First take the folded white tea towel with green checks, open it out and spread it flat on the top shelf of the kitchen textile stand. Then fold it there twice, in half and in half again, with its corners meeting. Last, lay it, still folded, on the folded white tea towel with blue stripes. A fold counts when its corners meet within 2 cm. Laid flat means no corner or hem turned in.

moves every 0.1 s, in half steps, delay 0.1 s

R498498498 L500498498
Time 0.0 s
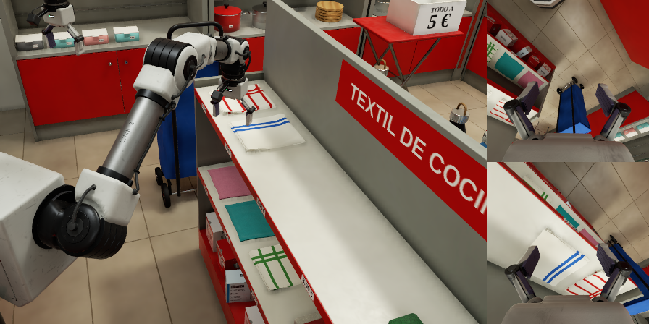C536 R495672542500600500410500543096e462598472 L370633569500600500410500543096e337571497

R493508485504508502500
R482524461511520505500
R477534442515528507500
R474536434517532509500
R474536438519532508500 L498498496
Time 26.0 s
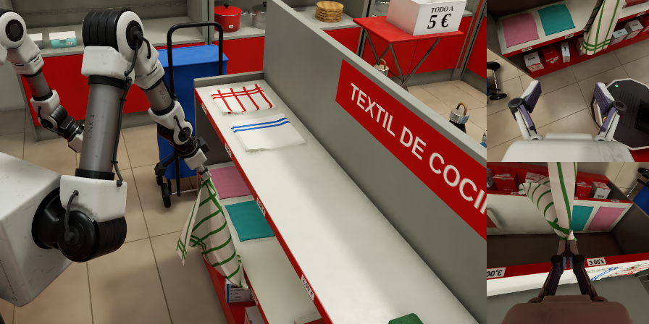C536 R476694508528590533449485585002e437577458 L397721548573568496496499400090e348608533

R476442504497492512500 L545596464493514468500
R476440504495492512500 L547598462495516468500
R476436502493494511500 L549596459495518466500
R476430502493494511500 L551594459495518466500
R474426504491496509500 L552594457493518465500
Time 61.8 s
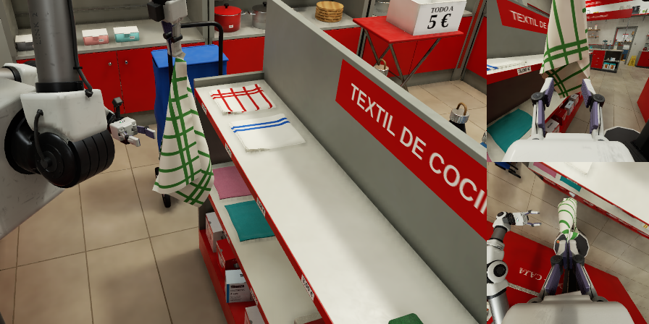C536 R460605510505599513574505433002e422521438 L427692545573486433433500426050e361641535

hold
hold
hold
hold
hold
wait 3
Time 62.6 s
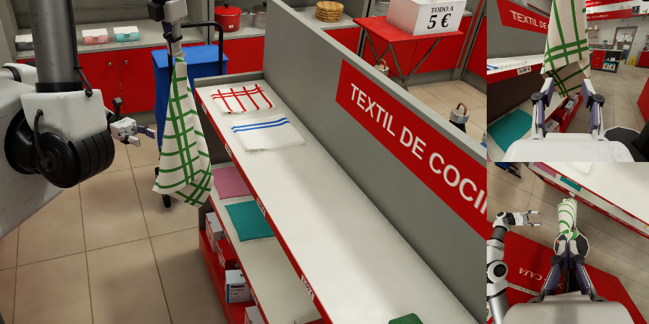C536 R460605510505599513574505433002e422521438 L427692545573486433433500426050e361641535

hold
hold
hold
hold
hold
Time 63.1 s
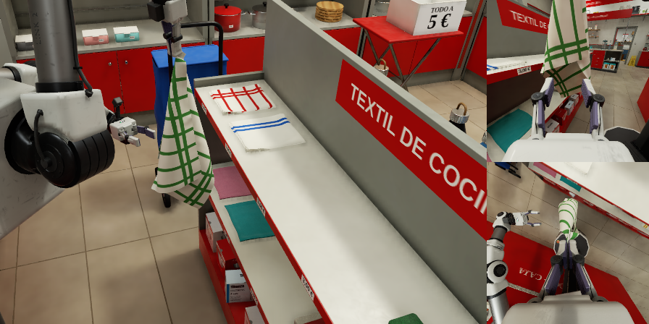C536 R460605510505599513574505433002e422521438 L427692545573486433433500426050e361641535

hold
hold
hold
hold
hold
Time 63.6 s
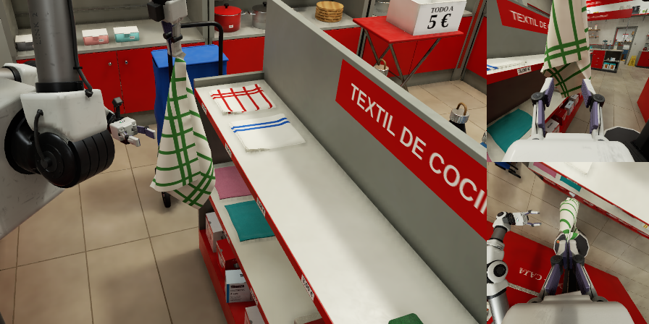C536 R460605510505599513574505433002e422521438 L427692545573486433433500426050e361641535

hold
hold
hold
hold
hold
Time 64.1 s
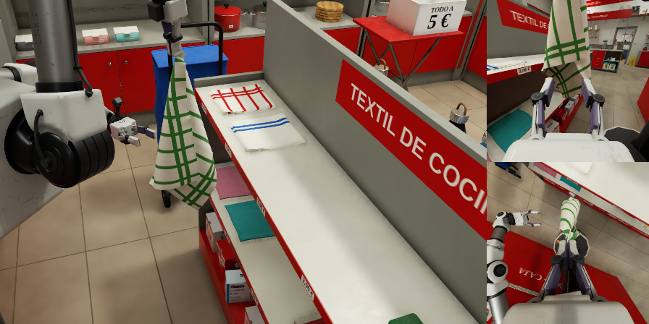C536 R460605510505599513574505433002e422521438 L427692545573486433433500426050e361641535

hold
hold
hold
hold
hold
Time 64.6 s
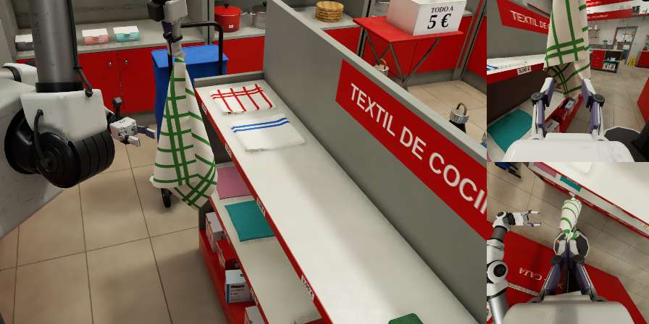C536 R460605510505599513574505433002e422521438 L427692545573486433433500426050e361641535

hold
hold
hold
hold
hold
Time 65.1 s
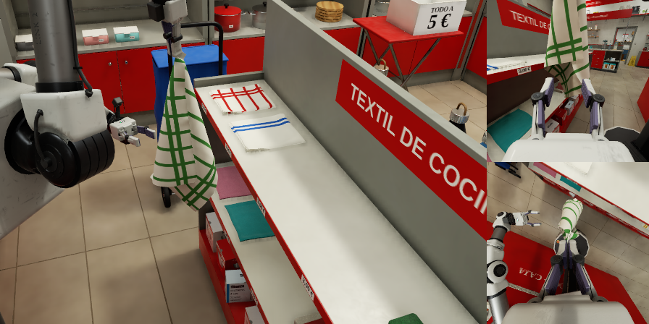C536 R460605510505599513574505433002e422521438 L427692545573486433433500426050e361641535

hold
hold
hold
hold
hold
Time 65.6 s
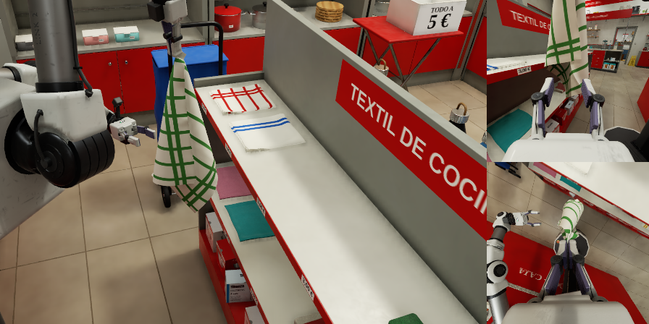C536 R460605510505599513574505433002e422521438 L427692545573486433433500426050e361641535

hold
hold
hold
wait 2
L505498493509494489500
L509498491518488478500
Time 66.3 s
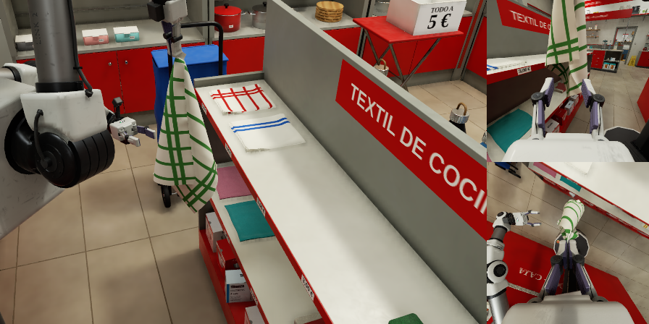C536 R460605510505599513574505433002e422521438 L427692544574485434434503425050e361641535

L513498487524484474500
L513498487524484474503
L513498487524484472500
L511500489524484472500
L511500489522484472500
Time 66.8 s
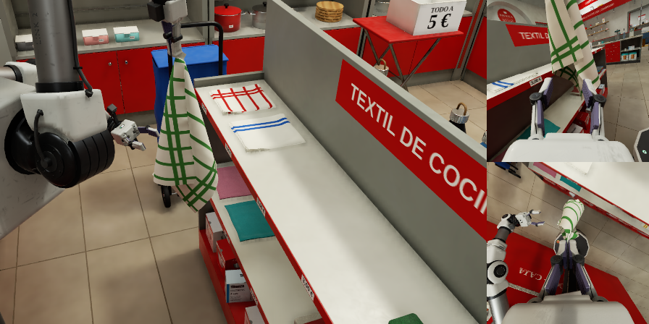C536 R460605510505599513574505433002e422521438 L430692542578481440446529421053e363639534

L511498489522484474500
L513498487522484474500
L513498487524484472500
L511500487524484472503
L511500489524482472500
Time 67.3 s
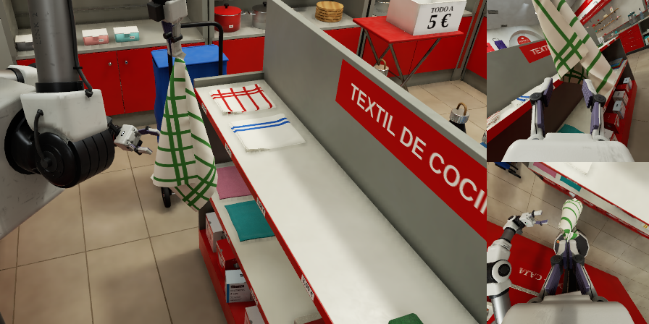C536 R460605510505599513574505433002e422521438 L434692540580473446467555423053e365641532

L511498487522482474500
L511498487522484472500
L511498487522484472500
L511500489524484472500
L511498489524482474500
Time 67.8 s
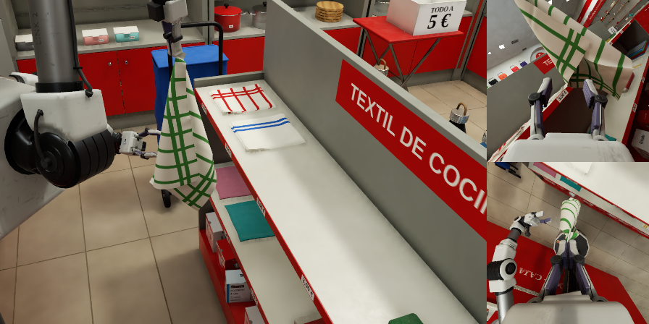C536 R460605510505599513574505433002e422521438 L437693538580464452492573432056e367646529

L511498487522484474503
L511498487522484472500
L511498487522484474500
L505498491514488483500
hold
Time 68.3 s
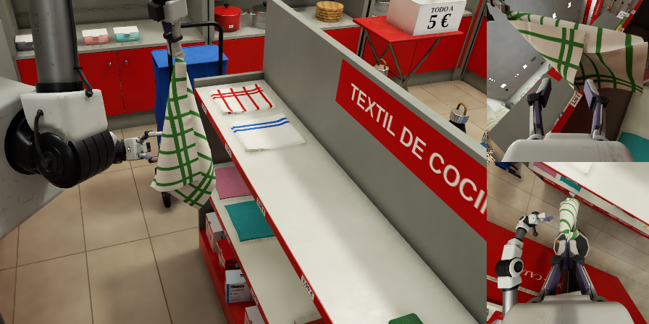C536 R460605510505599513574505433002e422521438 L440693535577456455518584448059e368653524

hold
hold
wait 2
L507484463509496493500
L516468432521490488500
L536458426529484483500
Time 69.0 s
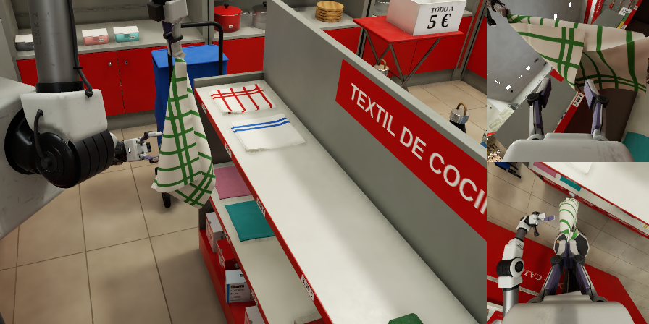C536 R460605510505599513574505433002e422521438 L440692534577454455521584451059e369652524

L547460446531484483497
L549468463521490488500
L538474476
L519486486
L505492493
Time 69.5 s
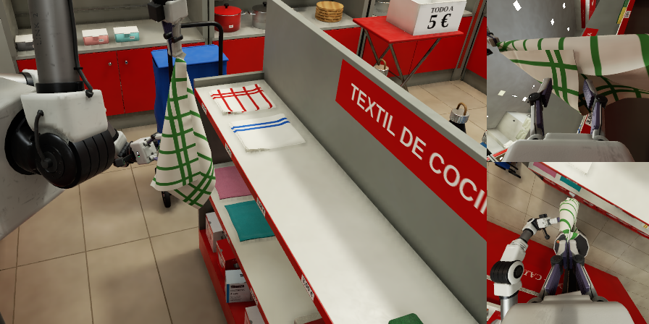C536 R460605510505599513574505433002e422521438 L451684521577455455534589469056e380639521

hold
L498496498500500500478
L498498498
hold
hold
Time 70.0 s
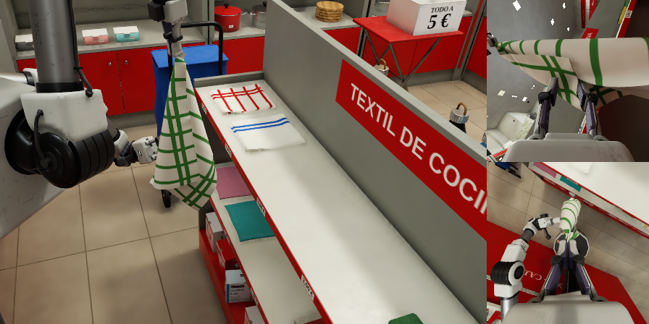C536 R460605510505599513574505433002e422521438 L451684521577455455534589469034e380639521

L498498498502500500466
hold
L498498498500500500500
hold
L498498498
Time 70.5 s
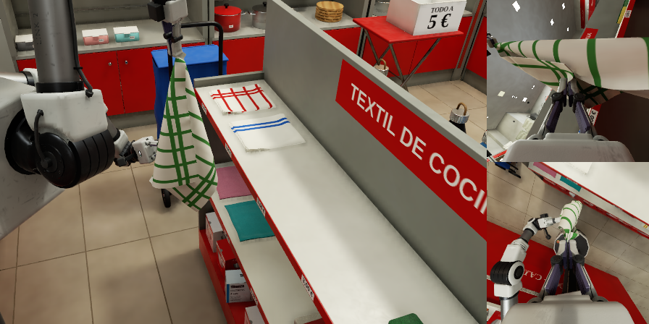C536 R460605510505599513574505433002e422521438 L451684521577455455534589470001e380639521

hold
hold
hold
hold
hold
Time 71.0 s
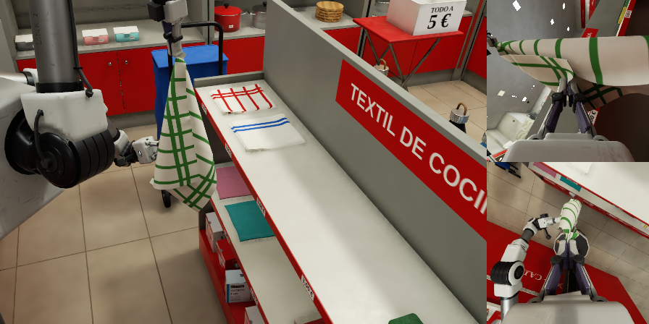C536 R460605510505599513574505433002e422521438 L451684521577455455534589469001e380639521

hold
hold
hold
hold
hold
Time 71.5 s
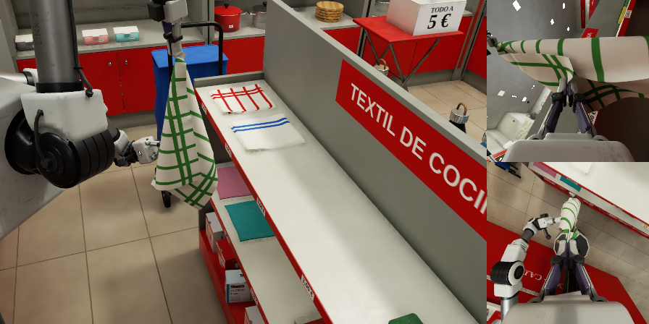C536 R460605510505599513574505433002e422521438 L451684521577455455534589469001e380639521

hold
hold
hold
hold
hold
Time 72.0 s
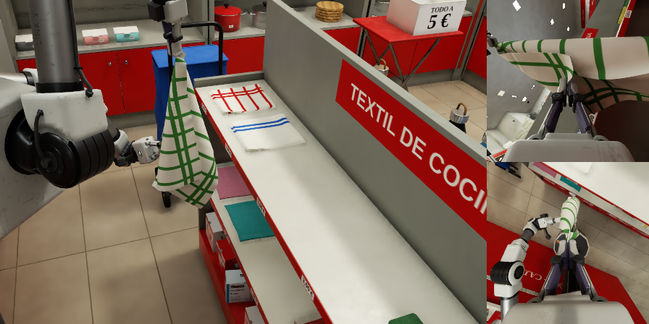C536 R460605510505599513574505433002e422521438 L451684521577455455534589469001e380639521

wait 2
R508504477496498498500 L500496498495504509500
R518510456494494497500 L502496498488510519500
R525512444491492495500 L506494497482512524500
R525512442489494495500 L506494495482514524500
R525514444488494495500 L506496497482512526500
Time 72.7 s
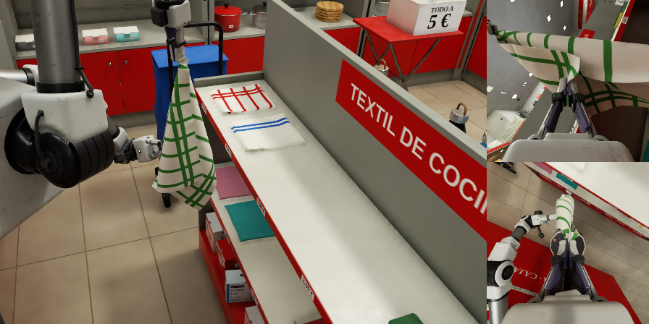C536 R464607503507599509576501436002e426519433 L452683521579460454522589460001e381634522

R525518444488492497500 L504496500482512526500
R527520445488490499500 L506496501480512526500
R529520445488490499500 L506494499480512526500
R531522445488488499500 L508496499480510526500
R531526443488486499500 L508496499480510526500
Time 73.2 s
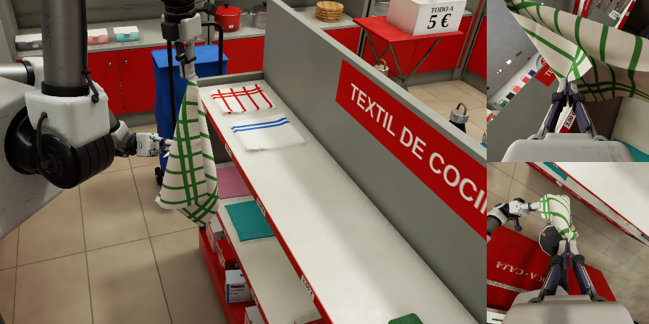C536 R470612491507600502580496441002e435518429 L454683521582469452500584446001e382629523

R531532445492482501500 L508496501480510526500
R533534447494482503500 L506494501480510528500
R535540447499480506500 L508496501478508528500
R535542447501478510500 L510494501479508530500
R537548446503476514500 L510496501477508530500
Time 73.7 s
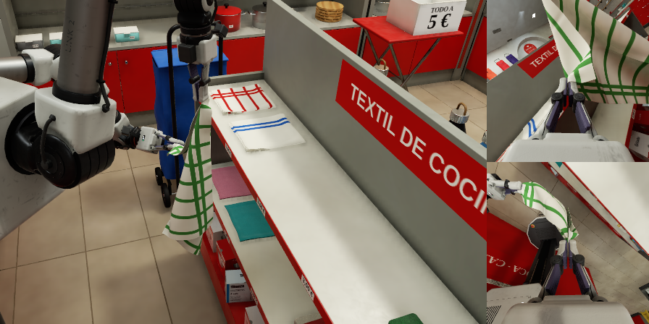C536 R478620478504600497588495453002e454519420 L456682522584479450478571434001e383624523

R537552448503476516500 L510494501477506530500
R536556451503476514500 L510496501477506530500
R534560455501476512500 L510494501477504530500
R532564457499476508500 L510494503476504528500
R530568459499478506500 L510494501476504528500
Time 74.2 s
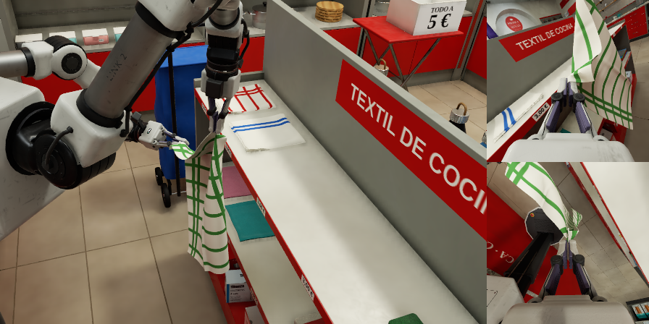C536 R488633466491600500595509471002e487533402 L460681522585491448458548423001e385618523

R529574461498480504500 L510492501476504528500
R527578463498482502500 L510492499476502528500
R525578468496484500500 L510494499474502528500
R524578474498488500500 L512494499474502526500
R526578480500490498500 L514494501474500526500
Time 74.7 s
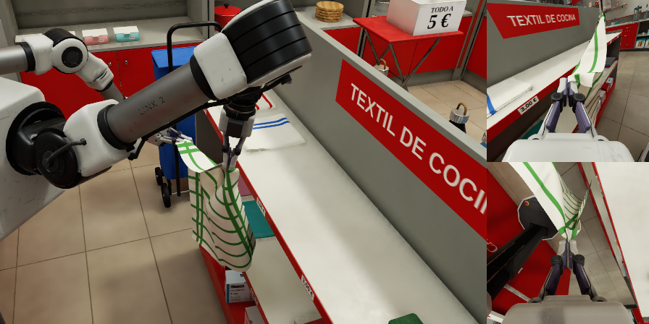C536 R495652457486599497598514487002e507556392 L463680523585500447448521417001e387613522

R529576485502492496500 L516496503474498524500
R533572491503494494500 L519500506472498523500
R532562497505496491500 L519502508474498518500
R522538500 L513502507481498514500
R508514499502500496500
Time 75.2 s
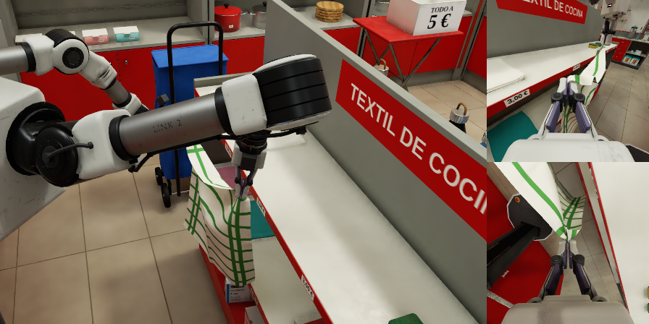C536 R503670455488599498599512493002e516572391 L468680524584505446447491416001e388614521

hold
hold
hold
hold
hold
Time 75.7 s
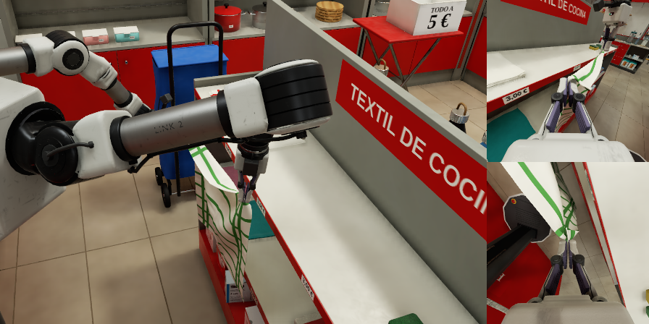C536 R504672455489599499599510493002e517573391 L469680524585506447448486416001e388614520

L496500498
hold
hold
hold
hold
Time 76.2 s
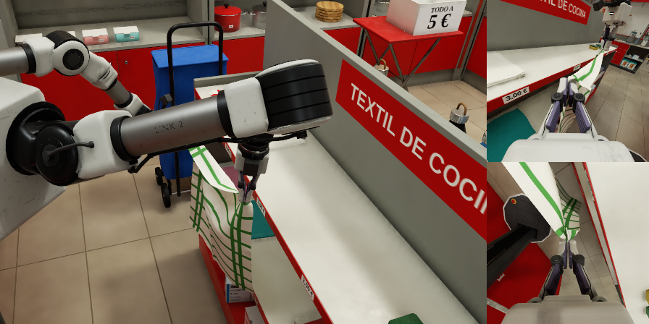C536 R504672455489599499599510493002e517573391 L469681524584506447448486416001e388614521

hold
hold
hold
hold
hold
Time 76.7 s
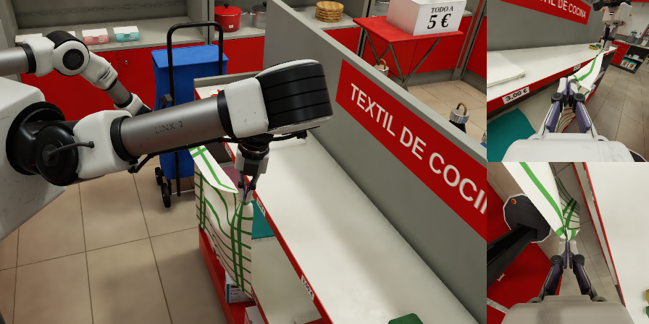C536 R504672455489599499599510493002e517573391 L469681524584506447448486416001e388614521

hold
hold
hold
hold
hold
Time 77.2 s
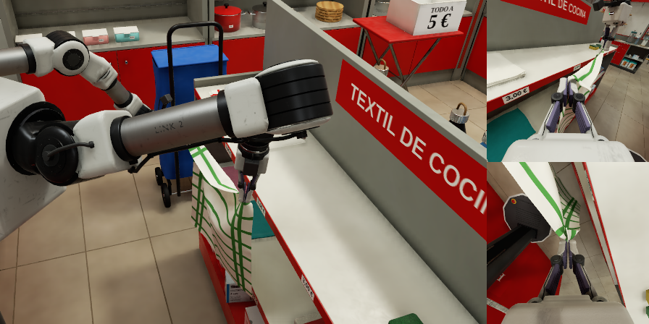C536 R504672455489599499599510493002e517573391 L469681524584506447448486416001e388614521

hold
hold
hold
hold
hold
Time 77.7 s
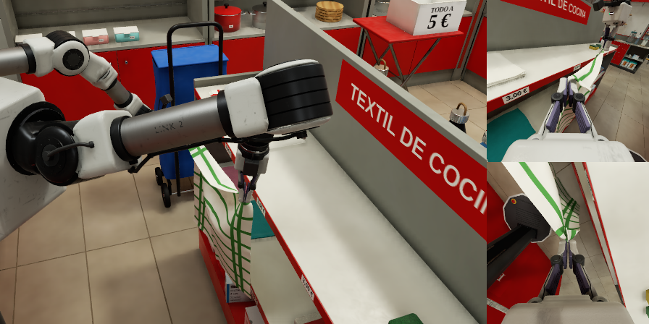C536 R504672455489599499599510493002e517573391 L469681524584506447448486416001e388614521

hold
hold
hold
hold
hold
